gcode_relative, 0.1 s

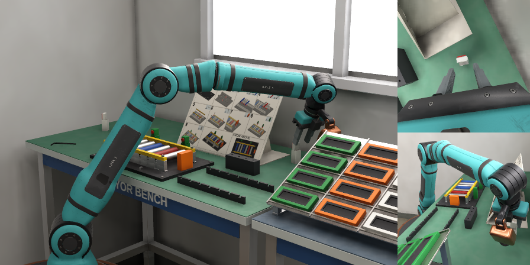R 858 -212 912, -2 42 -91, 100 5 0, 43. Base. Camera -496 -1936 1508, 46 85 -25, 88 -48 -1

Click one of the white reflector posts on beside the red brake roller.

G91 G1 X-0.1 Y4.7 Z-10.2
